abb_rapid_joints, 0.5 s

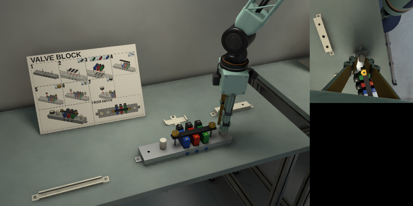R joints 52 24 130 1 26 -31, 371 -431 85, 0 0 -100, 37 93 0, 29. Torso joints 24. Camera 928 338 823, -28 -76 -58, -94 34 1
MoveAbsJ [51.9,24.0,130.4,0.6,25.5,-30.5], vmax, fine, tool0;
g_MoveTo 28.6;
Set_torso [24.0];

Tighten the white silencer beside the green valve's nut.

MoveAbsJ [51.9,24.0,130.2,0.6,25.9,-77.1], vmax, fine, tool0;
